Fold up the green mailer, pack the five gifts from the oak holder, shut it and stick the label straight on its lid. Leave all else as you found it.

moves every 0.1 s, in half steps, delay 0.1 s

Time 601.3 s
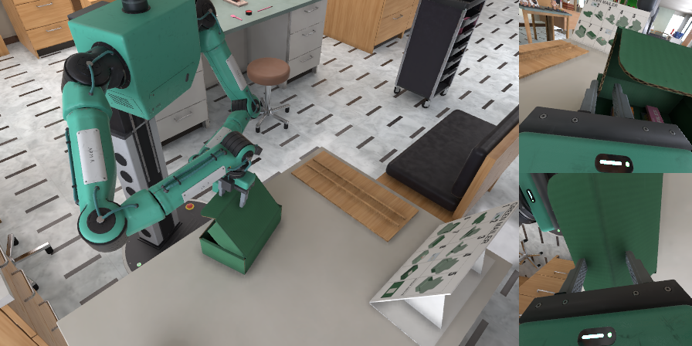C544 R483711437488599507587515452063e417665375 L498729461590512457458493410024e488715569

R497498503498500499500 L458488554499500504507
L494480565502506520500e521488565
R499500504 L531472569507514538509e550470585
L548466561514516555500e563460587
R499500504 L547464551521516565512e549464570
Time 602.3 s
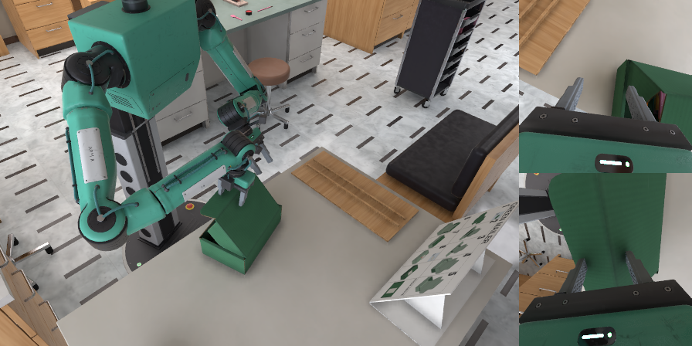C544 R482711438487599507586515452063e418666376 L511717477548581466453491412070e498710580

L570508419540502559500e546446349
R497500503499500497500 L548518408536502553511e549426358
R497500503 L525526403530502545500e553408374
L506536401524500537504e532412380
L480556403515498526500e490442386
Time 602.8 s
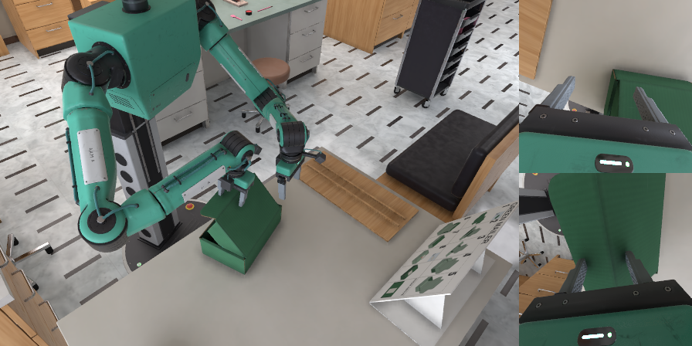C544 R482711437488599507587514452063e417665375 L529720454499600500451500413096e513692542

R497500503 L456574406508500515500
R497502503 L446586412502500507500
R497502503499500497500 L450590419499500502500
L455582444
R499502502498500499496 L460566468499500497500
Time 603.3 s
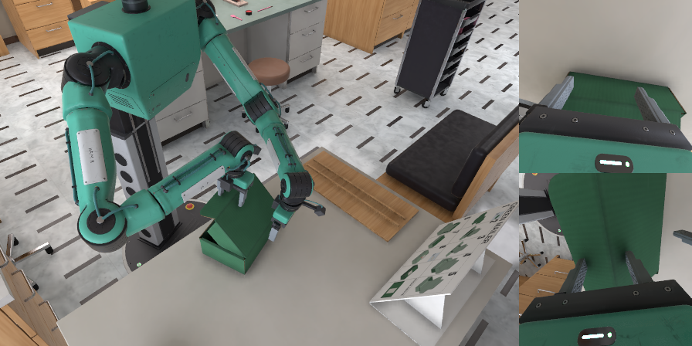C544 R482712438489599507587513452063e417666375 L519740429482598510451500413100e503681513

R499502502497500497500 L468544490
R501504503494500492500 L475522500
R501508503492500485500 L484508503
R501510503491500482496
R502512501488500477500 L499500504
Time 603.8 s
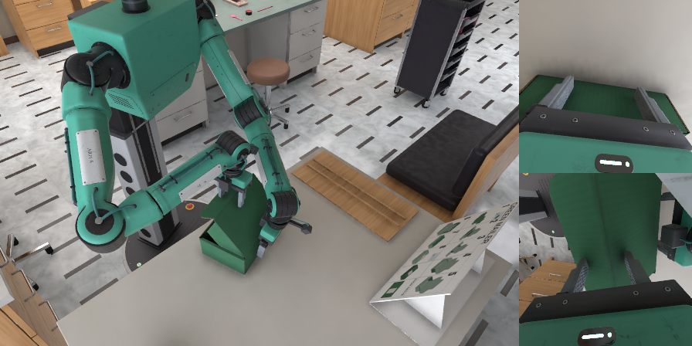C544 R482713437495600503587506452059e415666375 L511750424483598509451500413100e496682508

R504516499485500474495e483500495
R504520499484500472500
R504520499484500472494
R502520501484500472496
R500522500485500474496
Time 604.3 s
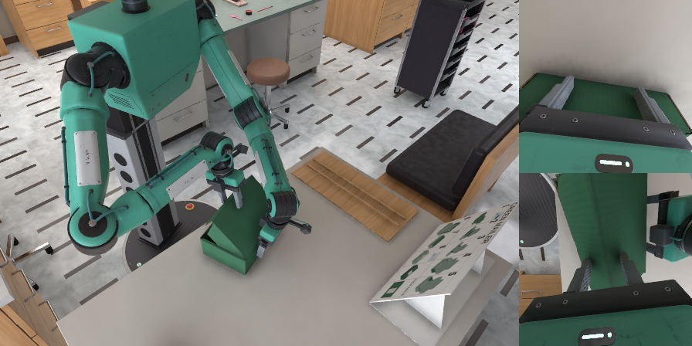C544 R483717437518598490586480453045e410667374 L511750424483598509451500413100e496682508

R499524502486500477500
R499522502488500477500
R499516502492500485500
R502506501
hold
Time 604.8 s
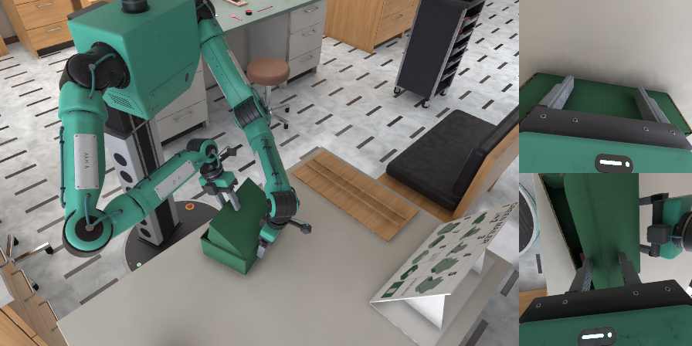C544 R482722437536591480580459456042e405671375 L511750424484598509451500413100e496682508

hold
R499508502494500492500
R497516503490500484500
R494526505488500479500
R492530506487500475500
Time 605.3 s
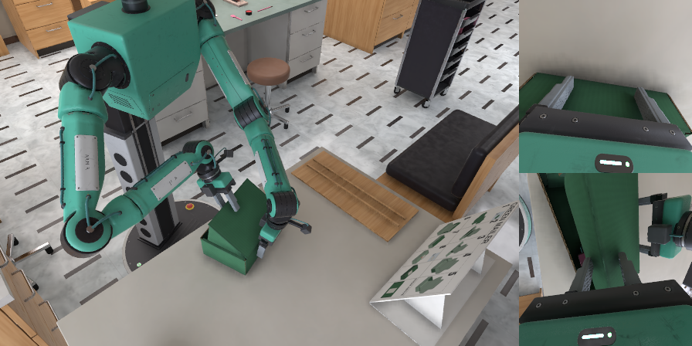C544 R482725438543587477576451458042e404673376 L511750424483598509451500413100e496682508

R494522505490500480500
R497512503495500494510
R492508506511502525500
R484510510526502550515 L499498502
R484512512532500558500e535474490 L506496500
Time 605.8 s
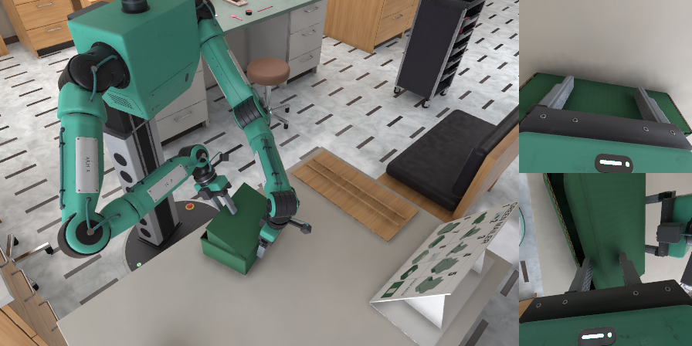C544 R479729439542588477577452457043e401677378 L511750424483598509451500413100e496682508

R484516512530500556523e533478494 L515490499e509476486
R484520510525500546500 L523486501e513474485
R486524510519500533500 L525478506500498500488e514480494
R489524507512500521500 L521448519e529496520
R492520506508500513500 L519416533500500500478
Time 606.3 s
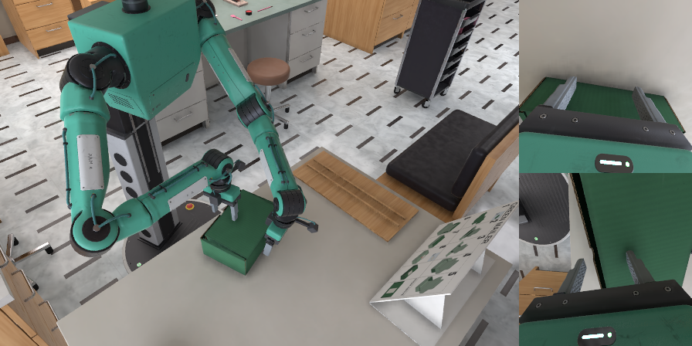C544 R476735441503600499587497451066e408673377 L516747424483598509452500412088e498678507

R496512505 L518404542
R499502504 L514404542500500500490
R499480502495500494500 L501430536499500497500
R497458495489500482493 L488460530497500495490
R491450462476500457500 L473478531495500490500
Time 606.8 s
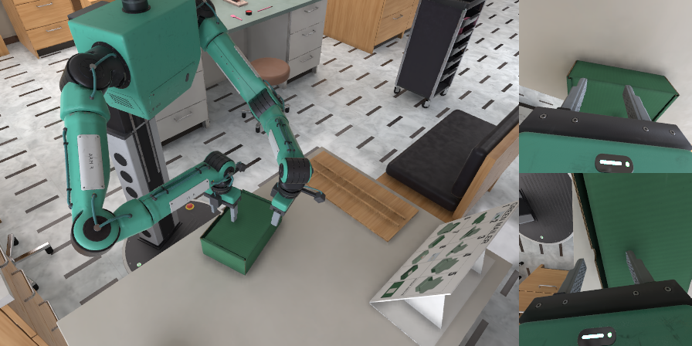C544 R475734441502600499587498451065e408673377 L519725433485599508452500413050e508681519

R483454427464500436491 L462482534494500486490
R474464410461500431500 L461486530494500487500
R470476404462500433500 L467490523495500490500e508514528
R468484404464500436496 L472492523495500490500e515504526
R459492405466500443500 L479494521494500492500e516500522
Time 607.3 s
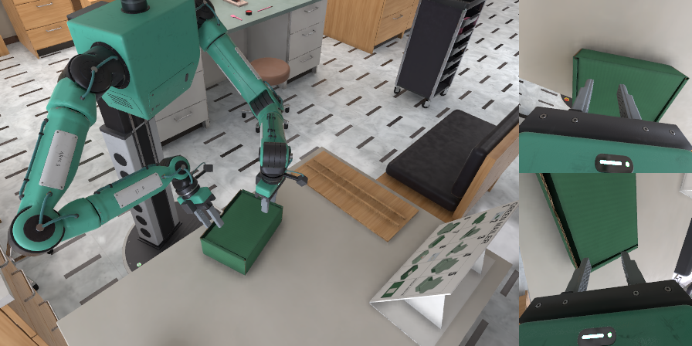C544 R470725419554578469568438461046e382664371 L511722440496600502452500412040e510688529

R446500407470502450494 L482496515495500494500e510498516
R437508407474502456500 L489500507e503498503
R434512405477500461500 L494502500
R434512405481498467500
R434510403487494475495
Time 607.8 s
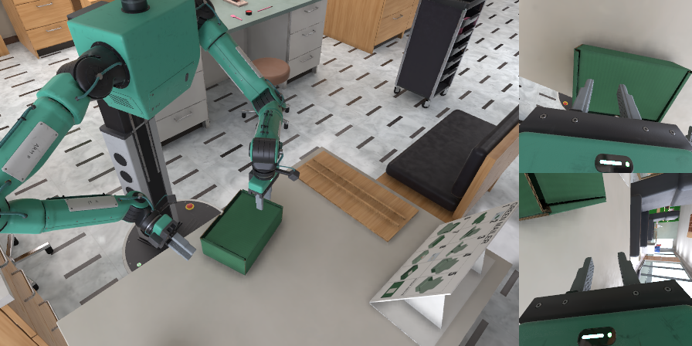C544 R454727393579540454534408480040e356650371 L507722442500600500452500413040e512688533

R428508395492490485500
R419504384495486490500
R408502372497484495500 L499498502
R406502367499482497495
R405500363500482500500
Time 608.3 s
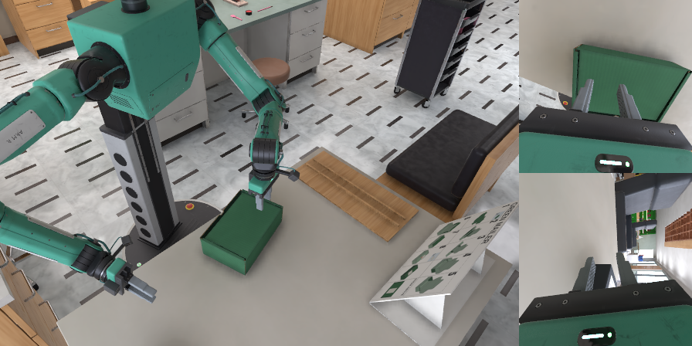C544 R433729361588528462525404489030e346631372 L507722442500600500452500413040e512688533

R410500368499482502500
R419502380499482502500
R433504401501484503496
R452504428500486500500
R473508454499490496500
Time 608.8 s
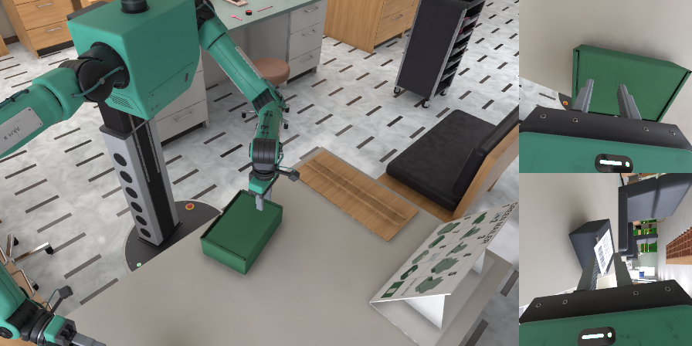C544 R411730329593529478528404493026e344627373 L507722442500600500452500413040e512688533

R499520477499496491500
R519528493497500489500
R519522500497502491500
R510510501
R503500503499500497500
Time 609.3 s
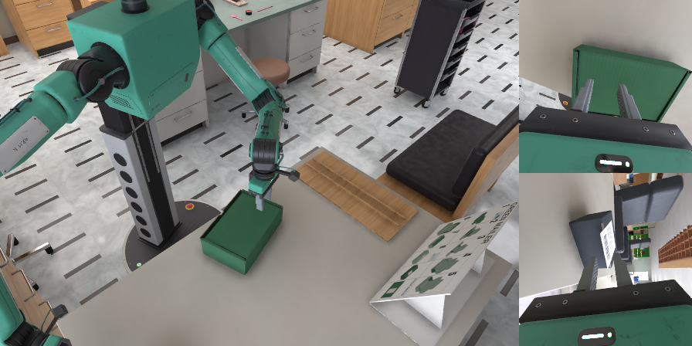C544 R412736324596522481521402496026e347639372 L507722442500600500452500413040e512688533

R499496502
hold
hold
R524502497500500500496
R546504494e521518494
